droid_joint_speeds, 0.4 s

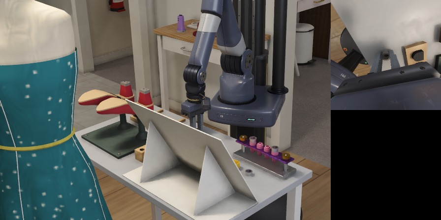R joints 16 29 119 0 32 104, 353 -85 817, 0 0 -100, 87 -50 0, 23. Torso joints 455. Camera 2017 480 1663, -85 -35 -40, -36 93 -6

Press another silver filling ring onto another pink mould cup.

[0.00, -0.26, -0.05, 0.00, 0.31, 0.00, 1.00, 0.000]
